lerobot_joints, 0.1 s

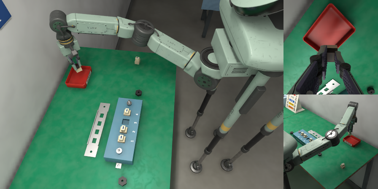R joints 35 106 -83 47 -82 107 -110, 869 -113 134, -1 1 -100, -82 -57 1, 15. Torso joints 554. Base. Camera 528 599 857, 1 -58 -81, -100 1 -2
{"j1.pos": 34.6, "j2.pos": 105.9, "j3.pos": -82.6, "j4.pos": 47.0, "j5.pos": -82.3, "j6.pos": 106.7, "j7.pos": -110.2, "grip.pos": 13, "t1.pos": 553.9, "forward.pos": 0.0, "left.pos": 0.0, "turn_left.pos": 0.0}

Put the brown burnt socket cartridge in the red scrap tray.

{"j1.pos": 34.3, "j2.pos": 103.7, "j3.pos": -83.9, "j4.pos": 45.5, "j5.pos": -84.3, "j6.pos": 103.8, "j7.pos": -118.1, "grip.pos": 0, "t1.pos": 553.9, "forward.pos": 0.1, "left.pos": 0.0, "turn_left.pos": 0.0}
